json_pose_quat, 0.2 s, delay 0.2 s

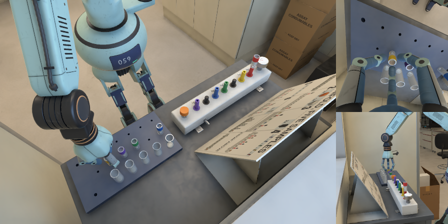R 458 -262 50, 0 0 -100, 17 99 0, 29, tips 0 -23 146, 20 11 147, -19 12 146. Base. Camera 746 -203 592, -48 27 -83, 56 83 -5
{"arm": {"position": [0.458, -0.262, 0.050], "rotation": [0.000, -0.084, -0.996, -0.001], "gripper": 0.029, "thumb": [0.000, -0.023, 0.146], "index": [0.020, 0.011, 0.147], "middle": [-0.019, 0.012, 0.146]}, "base": [0.000, 0.000, 0.000]}

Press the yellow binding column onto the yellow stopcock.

{"arm": {"position": [0.458, -0.262, 0.043], "rotation": [0.000, -0.084, -0.996, 0.000], "gripper": 0.023, "thumb": [0.000, -0.019, 0.146], "index": [0.015, 0.009, 0.147], "middle": [-0.015, 0.009, 0.146]}}
